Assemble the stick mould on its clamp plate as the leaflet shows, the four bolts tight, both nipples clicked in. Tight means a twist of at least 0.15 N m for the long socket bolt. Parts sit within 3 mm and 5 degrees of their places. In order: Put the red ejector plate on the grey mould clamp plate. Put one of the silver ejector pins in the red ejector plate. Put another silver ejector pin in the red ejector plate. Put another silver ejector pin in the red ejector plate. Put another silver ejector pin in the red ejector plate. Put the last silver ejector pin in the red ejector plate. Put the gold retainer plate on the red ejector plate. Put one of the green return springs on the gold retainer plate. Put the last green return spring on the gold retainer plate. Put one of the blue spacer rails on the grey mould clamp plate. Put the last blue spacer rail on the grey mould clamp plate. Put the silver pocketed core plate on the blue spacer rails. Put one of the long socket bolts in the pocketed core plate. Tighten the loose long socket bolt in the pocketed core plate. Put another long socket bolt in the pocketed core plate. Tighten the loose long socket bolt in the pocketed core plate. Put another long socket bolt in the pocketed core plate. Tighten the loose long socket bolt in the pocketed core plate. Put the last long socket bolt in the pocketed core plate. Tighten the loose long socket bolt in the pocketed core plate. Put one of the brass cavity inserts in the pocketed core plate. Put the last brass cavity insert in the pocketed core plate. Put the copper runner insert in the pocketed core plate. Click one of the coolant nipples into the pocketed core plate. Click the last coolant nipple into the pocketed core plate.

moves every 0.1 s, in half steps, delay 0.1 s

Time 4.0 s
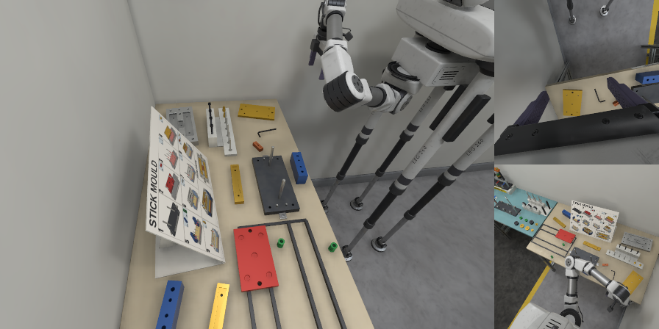C548 R579617486500600501517501402110e575589401

hold
B501503500
B502510500
B504519500
B506528500
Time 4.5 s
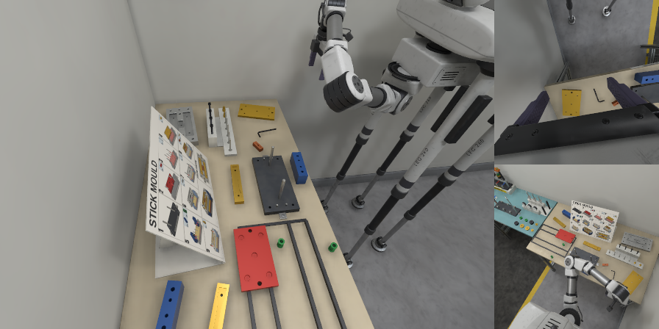C548 R579617483500600500517500402110e575589397

B508535500
B508538500
B508536499
B507532499
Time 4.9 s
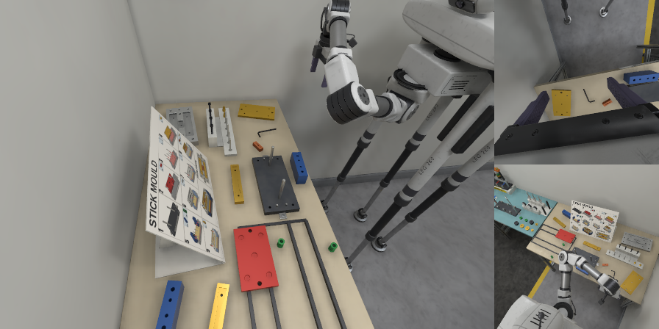C548 R579617468500600501517501402110e574589383

B506524500
B503515500
hold
hold
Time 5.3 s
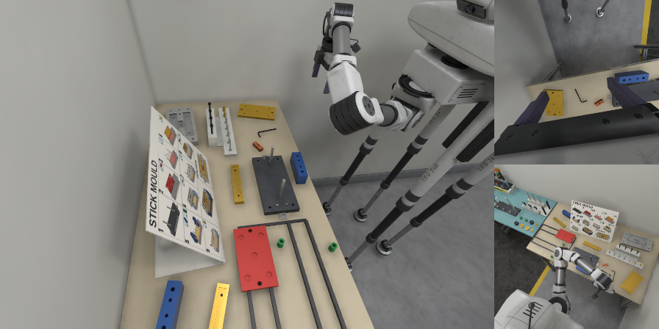C548 R578617461500600501517501402110e574589376

hold
hold
hold
hold
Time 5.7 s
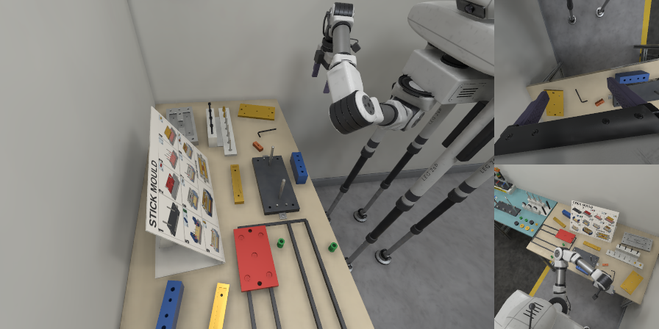C548 R579617461500600501517501402110e574589376

hold
R495504488500496500500e517488482
R489508472500492500500e537480462
R477514444500484500500e551492439
R465520420500476500500e572494422
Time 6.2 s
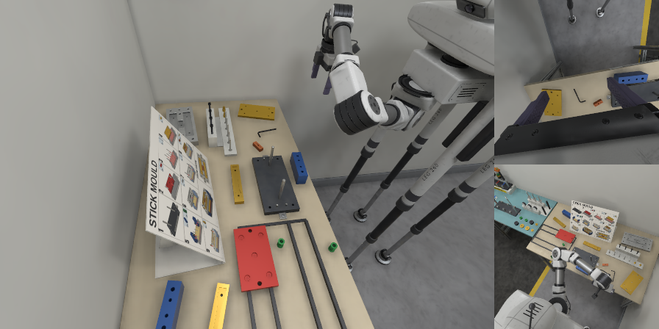C548 R577618458500600500521500402110e580587369

R457528398500468500500e584510410
R455534382500464500500e603508409
R454534376500464500500e604514418
R450532375500462500500e597518432
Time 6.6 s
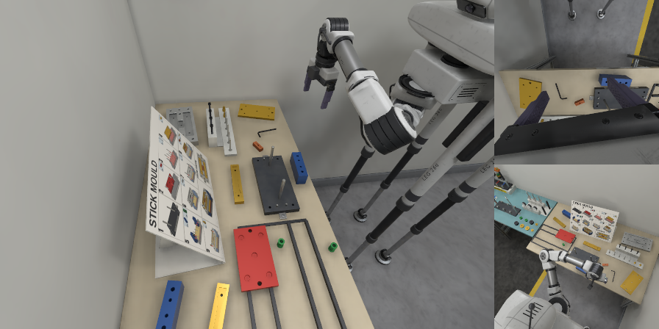C548 R568624437500600501542501409110e599589352

R450530377500462500500e589516447
R448532377499462502500e589500460
R448532377498462501500e577502469
R446532376498462501500e556514476
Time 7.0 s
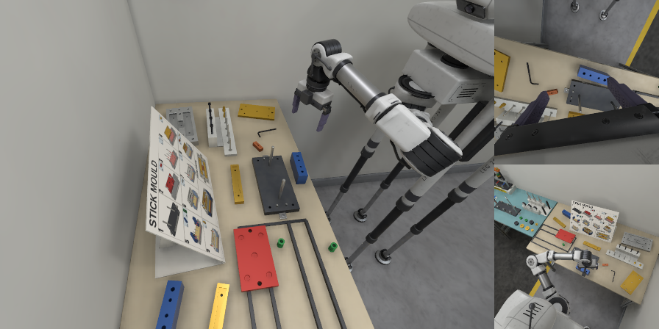C548 R558630412500600501564501423110e616591342

R445536378498462499500
R446536376500462500500
R450532377499462502500
R450528377498462501500
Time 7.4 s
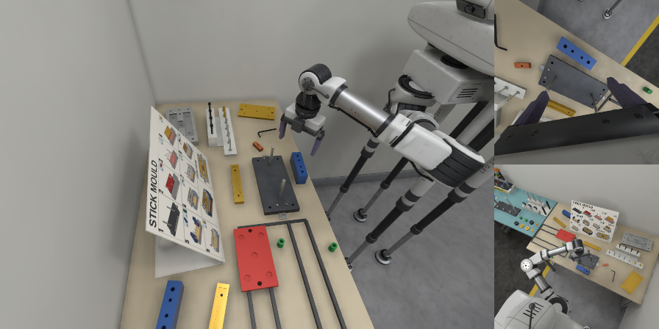C548 R548637388500600501582501442110e623596339

R450528377498462501500
R448530377498462499500
R446534374500462500500
R444536376498462501500
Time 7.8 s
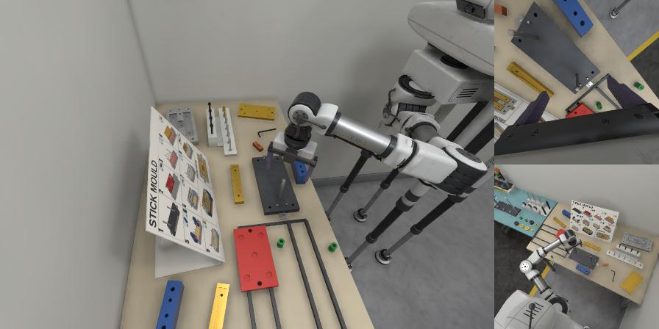C548 R538643363500600501594500466110e623600338

R446538376498462501500
R445536378498464501500
R446536376499464502500
R447534380499464502500
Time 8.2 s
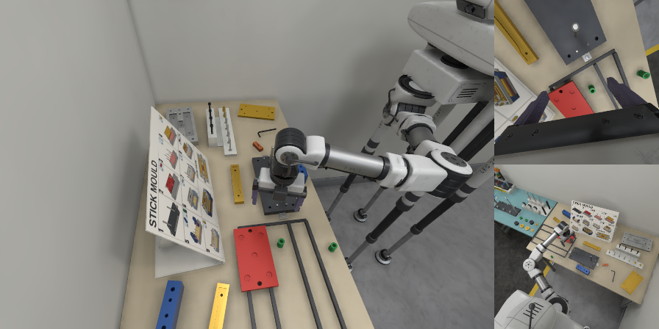C548 R527650338500600501600500491110e616604339

R453536397498468499500
R459538419498474499500
R471544447498480501500
R481546470498486501500
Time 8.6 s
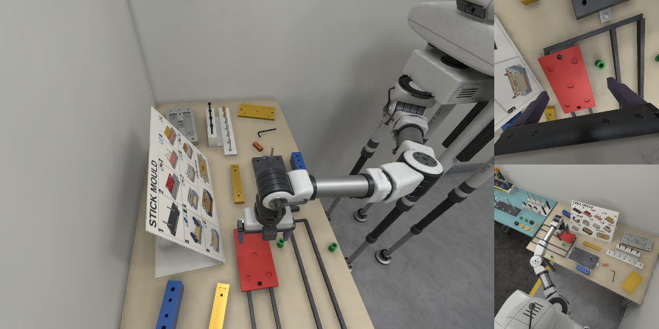C548 R519658318500600501599500512110e605608343

R490538489
R494524500
R497514503
R497508503
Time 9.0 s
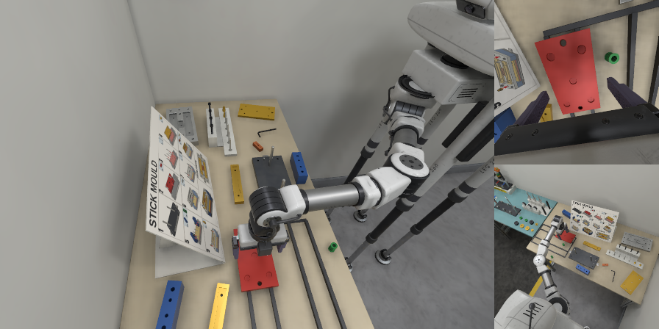C548 R518664315500600500599500516110e604611343

hold
hold
hold
R495506503
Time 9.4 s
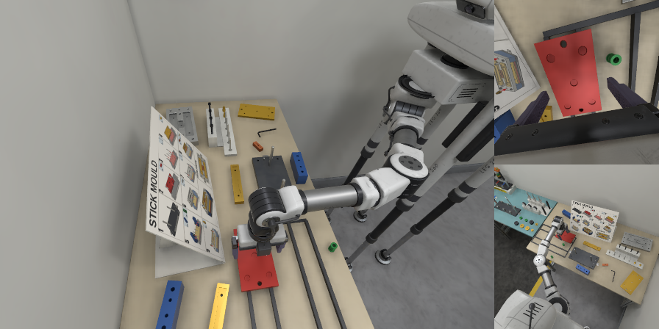C548 R517665315500600500599500516110e604611343

R491516504
R491530504
R496540501
R498534499
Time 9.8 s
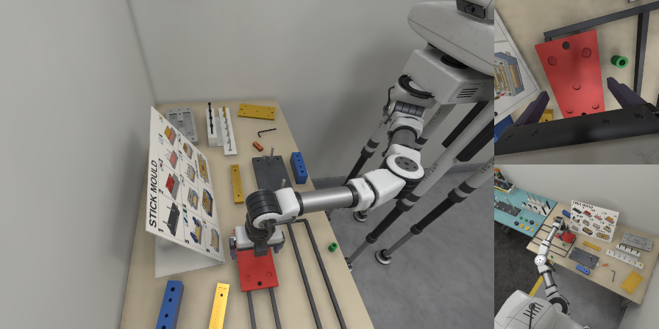C548 R516670316500600500599500516110e602614344

R500522500500500500460
R498510499499500502460
R500506500500500500460
R500502500500500500460
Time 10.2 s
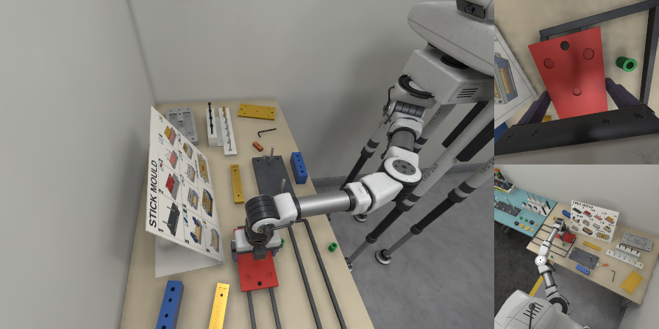C548 R516673316499600500599501516100e602615344

R500502500500500500490
R500502500500500500490
R500502500500500500490
hold
hold
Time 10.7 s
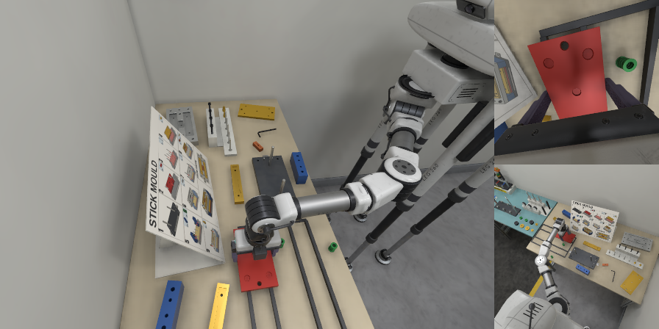C548 R516673316499600500599501516100e602615344

hold
hold
R499482502
R499458502
R498430501
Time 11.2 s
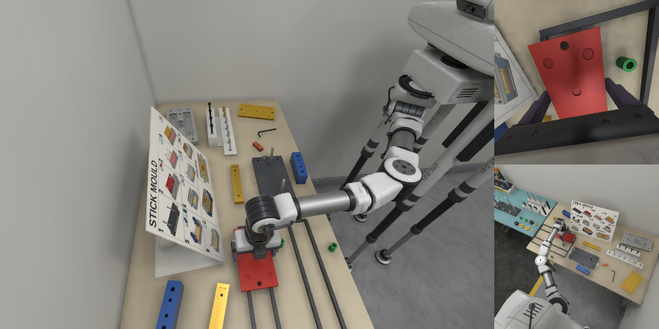C548 R516672316500600500599500516100e602614344

R499418502
R499442502
hold
R500496500
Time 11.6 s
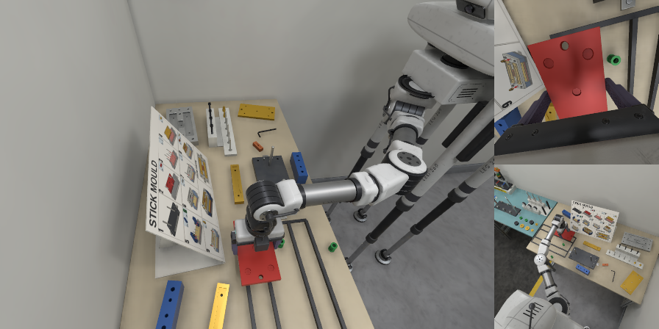C548 R516660317499600500599501516100e602609345

hold
hold
hold
R500482500
R503464505
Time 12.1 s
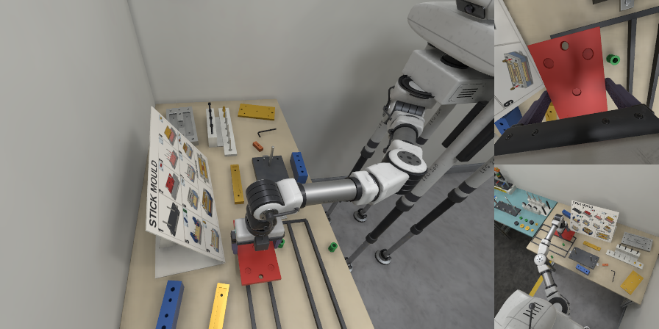C548 R516660316499600500599501516100e602608345

R506438522
R514426549
R523428585
R532440612
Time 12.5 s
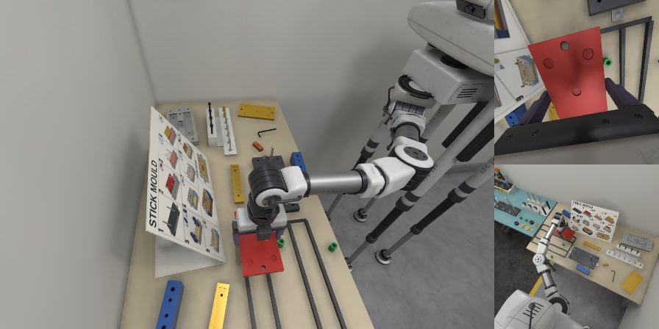C548 R517649323499600499599501516100e606602343

R538456630
R541466635
R540474637
R536474636
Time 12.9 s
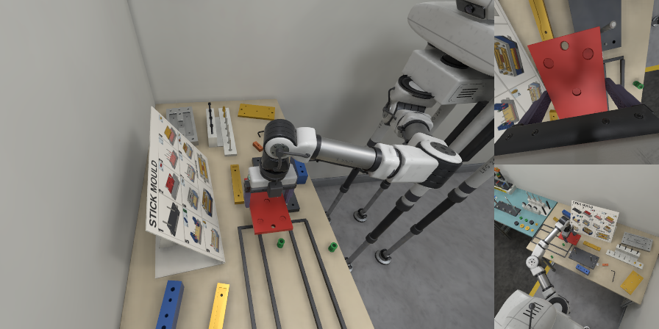C548 R525641348499600499599501516100e615596341

R533476633
R533480625
R531490610
R525500592
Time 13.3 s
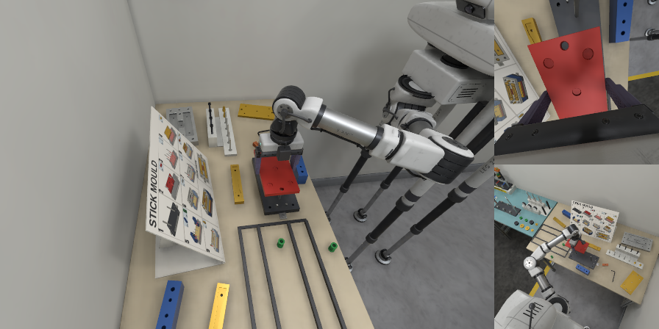C548 R532637373499600499599501516100e616592342

R516516564
R509526537
R502526515
R501518504
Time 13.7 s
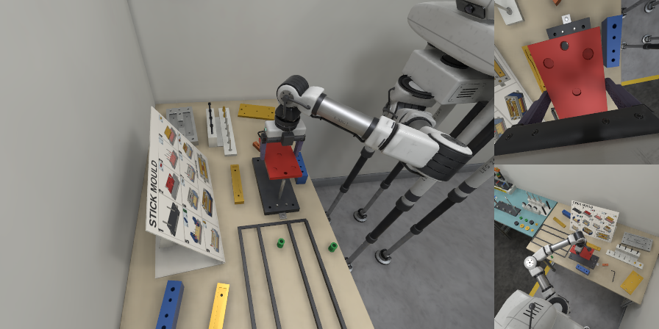C548 R535641385499600499599501516100e614594342

R499510502
hold
R500498500
hold
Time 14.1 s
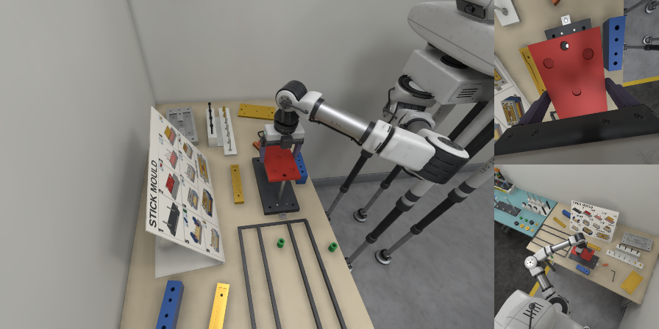C548 R535644385500600500599501516100e614595342

hold
hold
R504506501
R506514502
